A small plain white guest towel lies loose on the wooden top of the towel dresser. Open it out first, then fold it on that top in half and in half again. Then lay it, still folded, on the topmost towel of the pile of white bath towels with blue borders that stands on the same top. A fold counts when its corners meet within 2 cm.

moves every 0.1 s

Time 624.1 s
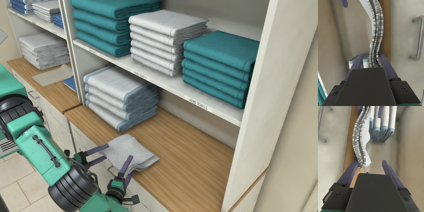C533 R470691431527499596500400499070e447625347 L442695455582500558500600500050e338669457

R495498504500489500500 L502499502
R495497506500486500500 L504498504
R495498507499487500500 L504497504
R496498505499492500500
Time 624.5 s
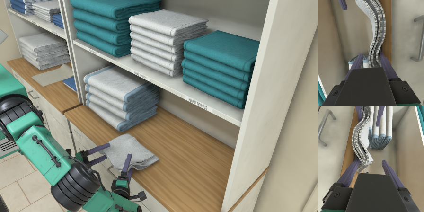C533 R469691433510500600500400500070e448625349 L444695456582501558499600500050e338669458

R498499502500497500500
hold
hold
hold
hold
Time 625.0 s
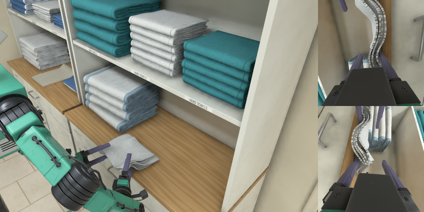C533 R468691434507500600500400500070e448625349 L444695456581501558499600499050e338669458

R497499501499500493500
R495499501499500486497
R494499500499500484500
R494500501499500484495 L501498502501500499497
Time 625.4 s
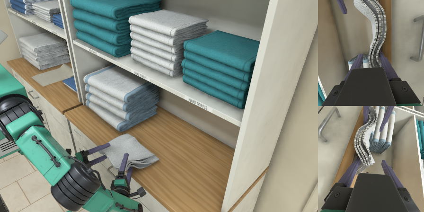C533 R467691434507500600481402501065e448625349 L444695456581501558499600499050e338669458

R494500501499500484500
R494501501499500484496
R495502501498500483500
R496502501498500483495
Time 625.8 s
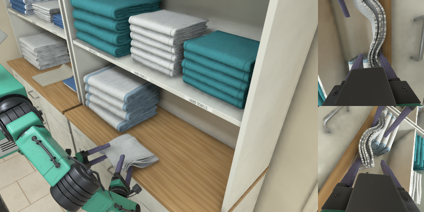C533 R465691434507500600458409503056e448625349 L444695456581501558499600500048e338669458

R496502501499500484500
R497503501499500485491 L501498502500501499491
R499503500499500491500 L501499502
R501504500500500497489 L501500502501500499484
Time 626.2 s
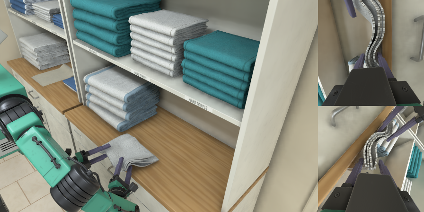C533 R464693434507500600443418504036e447626349 L444695456582501557499600500031e338669458

R503504500 L500502501
R503504500500500500490 L499503499500500500490
R502504500 L499503499500500500490
R502504500500500500490 L498503500500500500493
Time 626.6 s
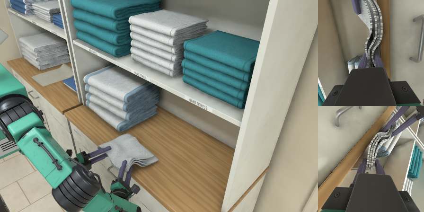C533 R466695434507499600443418503017e447628350 L444696456582500558499600500015e339669458

R502503500 L498503500
R502503500500500500492 L499503500500500500492
R501503500499500500492 L499503500500500499492
R502503500499500499494 L499502500500500500495
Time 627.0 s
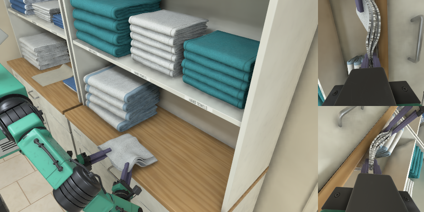C533 R467697434507500600443418504011e447630351 L444698456582500558500600501010e340669457

R501502500500500499494 L499501500499500500495
R500500500500500500495 L499499501499500500495
R499499500499501500495 L498499501
R499499500499501500495
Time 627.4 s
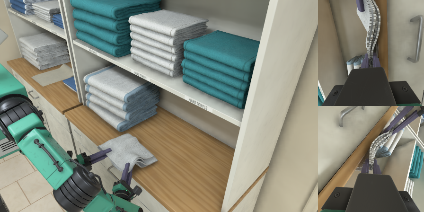C533 R467697434507500600443418504010e447631351 L444698456582500558500600500010e340669457

hold
hold
R499500500500500499500
hold
hold
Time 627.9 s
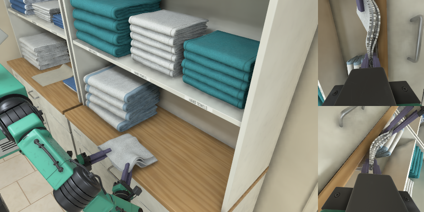C533 R467697434507499600443418503010e447631351 L444698456582500558500600500010e340669457

hold
R499495499500502507500 L499494500
R499490499501504514500 L499488500
R500485500502505517500 L500484502
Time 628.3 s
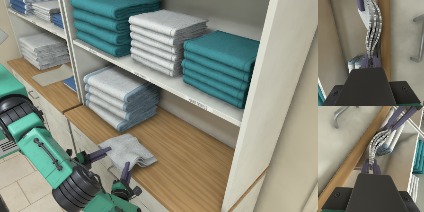C533 R467695434510499599454411504010e447629350 L444695456582501558499600500010e339669458

R501482502502505517500 L502481503
R503478505503505517500 L504478505
R506476506503505517500 L505476506
R508474508503505516500 L507474508
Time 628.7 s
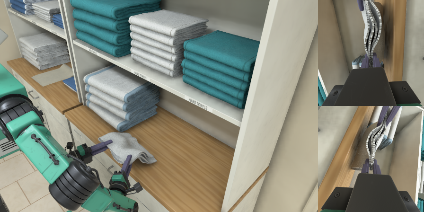C533 R470686436518500598477403504010e448622347 L447686458582501558499600500010e337669459

R510472510503504514500 L509472510
R511470512503503512500 L511471512
R512470513503503510500 L513471513
R514470514503503508500 L514471514
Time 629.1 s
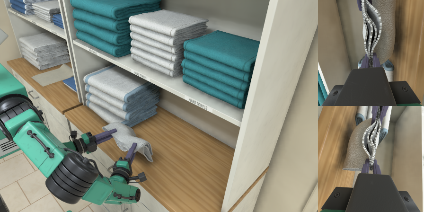C533 R475673441523500597493400501010e449614346 L452674464582501558499600500010e338669461

R515470515502502506500 L514470515
R515469515501501505500 L515469515
R514469515501501504500 L515469515
R514468515 L514468515
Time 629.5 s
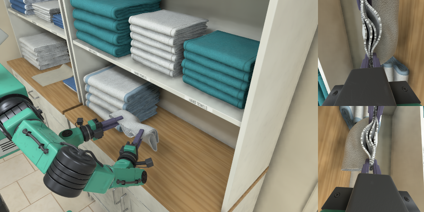C533 R482661448525500597499400500010e449608345 L459661470582501558499600500010e342668461

R513470513 L512469513
R507480507 L506480508
R501492502501501501500
hold
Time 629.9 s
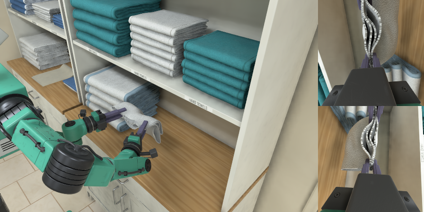C533 R485654451526500597500400500010e448604345 L462655473582501558499600500010e346668461

R498499500
hold
hold
hold
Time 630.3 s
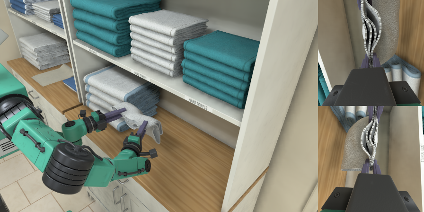C533 R485654451526499597500400500010e448605345 L462655473582500558499600500010e346668461

hold
R498499500500500501500 L499499500
hold
hold
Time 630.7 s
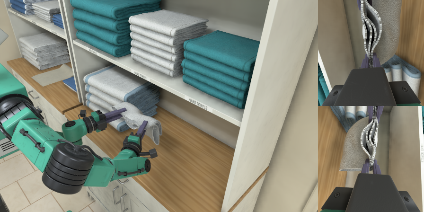C533 R485654451526500597500400500010e448605345 L462655473582500558499600500010e346668461

hold
hold
hold
hold
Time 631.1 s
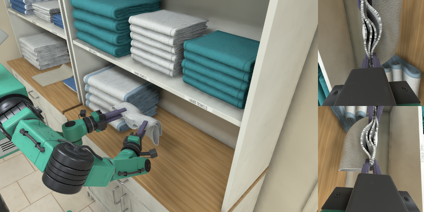C533 R485654451526500597500400500010e448605345 L462655473582500558499600500010e346668461

hold
hold
hold
hold
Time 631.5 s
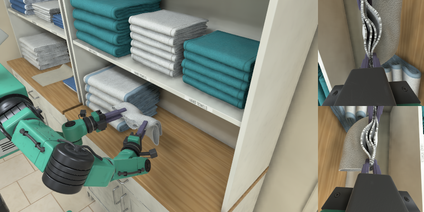C533 R485654451526500597500400500010e448605345 L462655473582500558499600500010e346668461

hold
hold
hold
R500514501 L499515501
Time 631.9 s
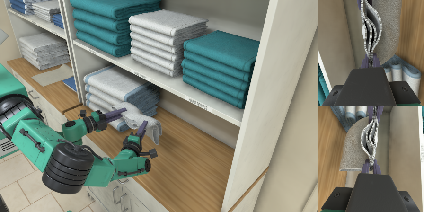C533 R485655451526500597500400500010e448605345 L462655473582500558500600500010e346668461

R501530501 L500530502
R500536499 L499536501
R498534497 L498534499
R496531495 L495531496
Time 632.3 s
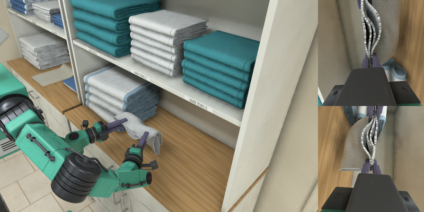C533 R485670450526499597500400499010e450615348 L462671473582500558500600500010e345668463

R493528494 L492528494
R491525492 L490526492
R490523490 L489524491
R488521489 L488521490
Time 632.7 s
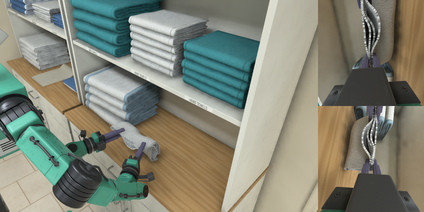C533 R482681446526500597500400500010e449622349 L458682470582500558500600500010e344668463

R487520489 L487520489
R487518488 L486518488
R487517488 L486516488
R487515488 L487515488
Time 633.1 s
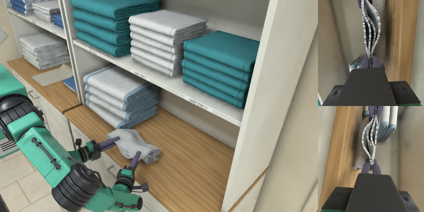C533 R477689441526500597500400500010e448627349 L453689465582500558500600500010e343668461

R487514488 L487515489
R486513489 L487514488
R487512489 L487512489
R487511489e499505502 L487511489
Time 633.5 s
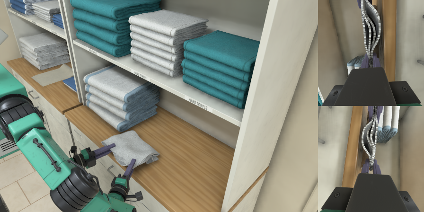C533 R472695436526500597500400500010e446629349 L448695460582500558500600500010e341668459

R488510489 L487511489
R488509490 L488510489
R489508491 L489507491
R493504494 L492504494
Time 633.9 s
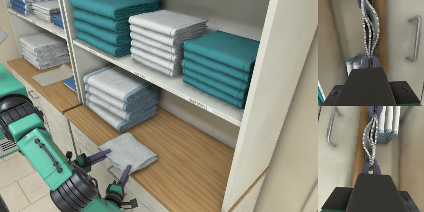C533 R467699432526500597500400500010e445631350 L443699455582500558500600500010e340668457

R496501498
hold
hold
hold
hold
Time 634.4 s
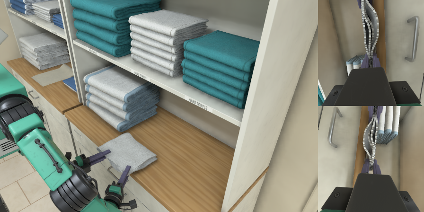C533 R467699432526500597500400500010e445632350 L443699455582500558500600500010e340668457

R499497500500500500510 L499497500500500500510
R499494500500500500520 L499495500500500500520
R499494499 L499494500
R499497498499500501511 L500494501499500500510
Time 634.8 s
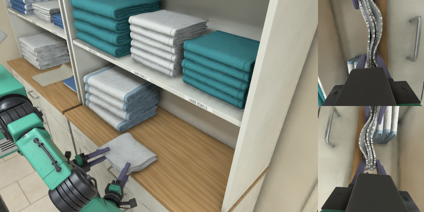C533 R467696432526498597499400498039e445630349 L443698455582500558500600500040e339669457

R498496496 L499495500
R497500494499500500510 L499497500500500500510
R496502494 L499500499
R497510495498500501511 L500504499500500500510
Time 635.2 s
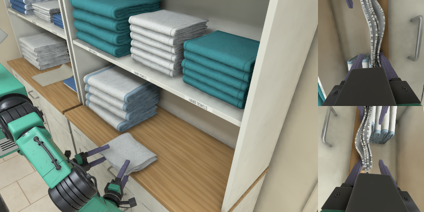C533 R467694431526496596498400496056e446629348 L443697455582501558500600500060e339669457

R497513495 L500506499
R497520496 L500507501
L502505501500500500500
hold
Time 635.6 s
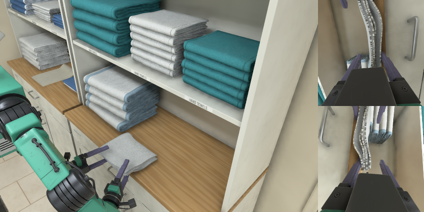C533 R467694431526493596496400494055e445631349 L442699455582500558500600500060e340668456

hold
hold
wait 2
L504502502
L505502502
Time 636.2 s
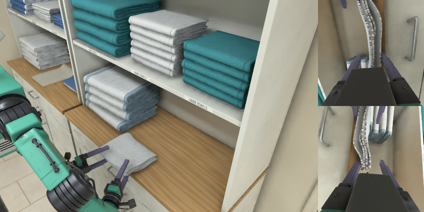C533 R467694431526492596496400493055e445631349 L443699455582500558500600500060e340668456

hold
L503501501
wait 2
R498509498
R498499498
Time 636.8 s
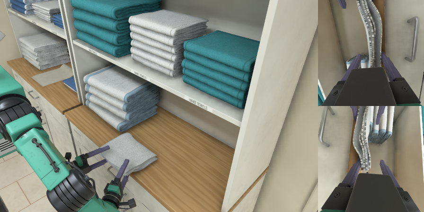C533 R467694431526494596497400495057e445630349 L443700455582500558500600500060e341668456

R496499496
R494500494496499502496
R494504496
R496507500
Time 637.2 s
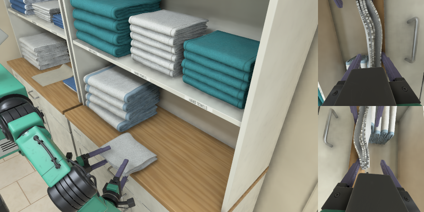C533 R466694429526500597500400500060e446626347 L444700455582500558500600500060e341669456

R498506501
R499502501500500500500
hold
hold
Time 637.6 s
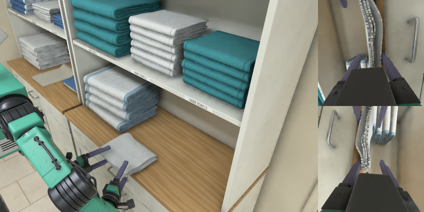C533 R465696430526500597500400500055e446628348 L444700455582500558500600500060e340668456

hold
hold
R500497500 L498499500
R500494501500500500493 L498498499500500500497
R500495502 L498497498
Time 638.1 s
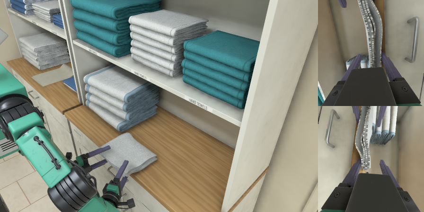C533 R466695430526500597500400500048e446627347 L444699455582501558500600500060e340668456

R501497502500500500491 L498496499500500500495
R502499503 L498496499
R502501503500500499491 L498496500500500499497
R501504502 L498497500
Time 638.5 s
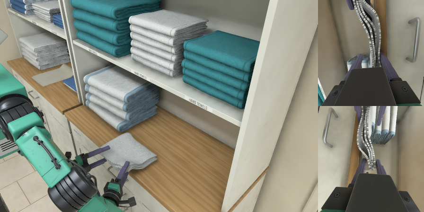C533 R467694431526500597500400500030e446627348 L443698454582500558500600500052e339669456

R500504501500500500490 L499498500500500500496
R500504501
R499504501500500500490
R499504500500500500490
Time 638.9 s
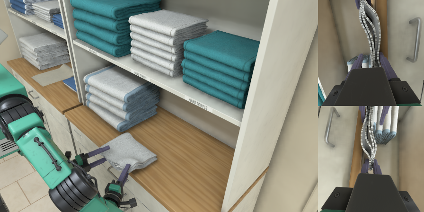C533 R467697431526500597500400500012e446629349 L443698454582501558500600500048e339669456

R499504500500500500494
R498503500500500500494
R499501500499500500495
R499500500499500500495
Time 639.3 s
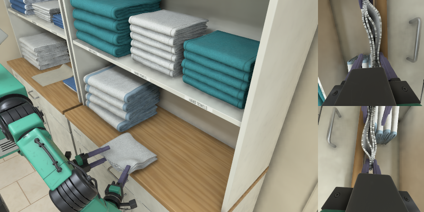C533 R467698431525499597500400499010e445631349 L443698454582501558500600500048e339669456

R499500500500500500495
hold
hold
R501500498
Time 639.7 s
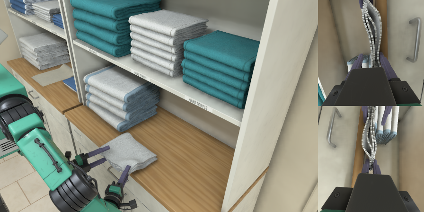C533 R467698431525499597500400499010e445631349 L443698454582501558500600500048e339669456

R503500496
R504500495
R504501496
R502500497
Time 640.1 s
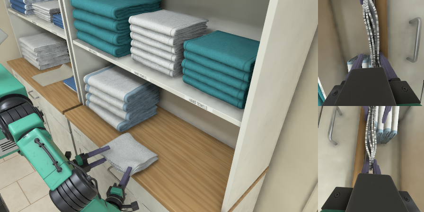C533 R469699429525499597500400499010e445631349 L443698454582501558500600500048e339669456

hold
L498499500
hold
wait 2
L499498500500500500494
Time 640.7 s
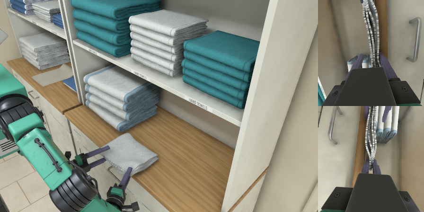C533 R469698429525499597500400499010e445631349 L443698454582501558500600500048e339669456

L499496500501500499485
hold
L498498500500500500491
hold
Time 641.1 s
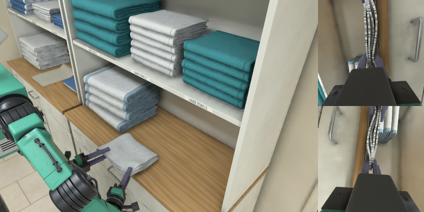C533 R469698429525499597500400499010e445631349 L443697454582500558500600500024e339669457

L499501500500500500490
L499502500
L499503500500500499492
L499503500500500500492
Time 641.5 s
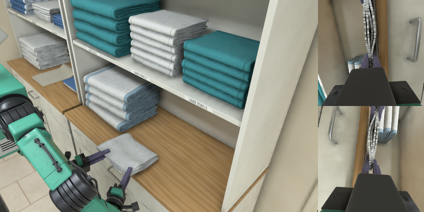C533 R469698429525499597500400499010e445631349 L443698454582500558500600500011e339669456

L499502500500500500495
L499500500499500500495
L499500500500500500495
L499500500500500500500
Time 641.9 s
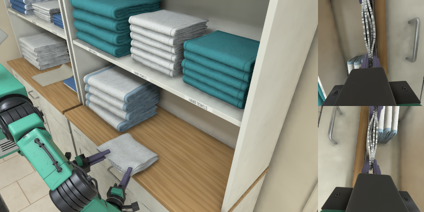C533 R469698429525499597500400499010e445631349 L443699454582500558500600501010e340668456

L499499500
hold
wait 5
L497499500
L496498499
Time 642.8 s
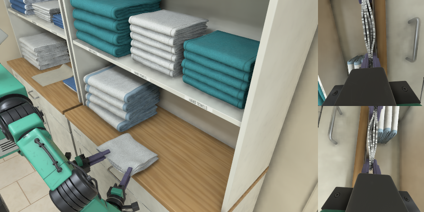C533 R469698429525499597500400499009e445631349 L443698454582500558500600501010e339669456

L496498499
hold
hold
R499499500 L499499501
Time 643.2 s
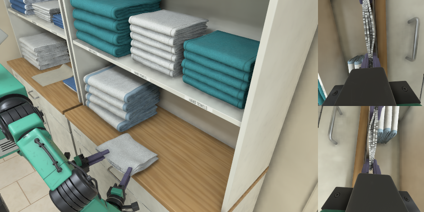C533 R469698429525499597500400499009e445631349 L442698454582500558500600501010e339669456

R499495502 L499497501
R499490504 L500493502499500500500
R502482507 L503484505
R505478508 L506478508
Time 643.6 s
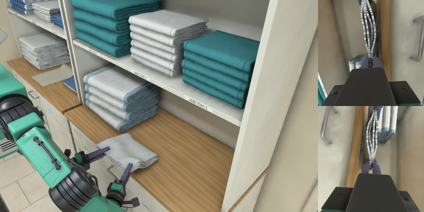C533 R470693431526499597500400499009e446628348 L444694455582500558500600500010e338669457

R505484506 L505484506
L501493502
R499498500 L499498500
R498499499499500500500
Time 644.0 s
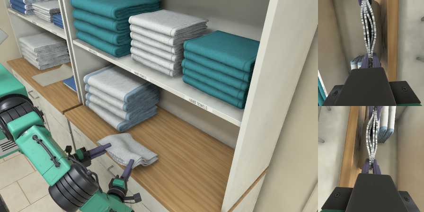C533 R471690432525499597500400499009e447625348 L445691456582500558500600500010e337669458

hold
hold
L499499500
R499496500e500496500 L499495500e502496501
R499489500e500489500 L499489500e502489501
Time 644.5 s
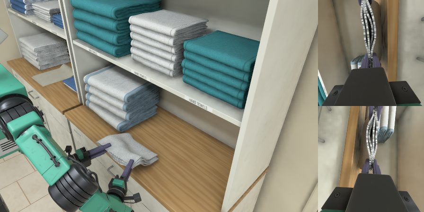C533 R471690432525500597500400500009e447624347 L445690456582500558500600500010e338668458

R499481500e500482500 L499481500e501482500
R498475500e501476499 L498475500e500479500
R498471500e501472499 L498471500e498479500
R499474500e501475499 L498474500e499479500
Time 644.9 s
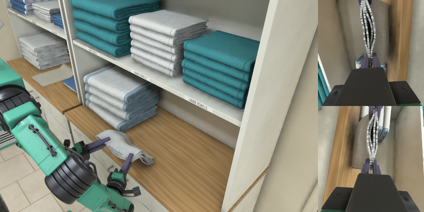C533 R471680432525500597500400500009e447614347 L445681456582500557500600500010e337660459

R499478500e500479500 L499478500e501479499
R499480500e500481500 L499480500e501479499
R499479500e500479500 L499478500e501479499
R499478500e500478500 L499478500e501479500
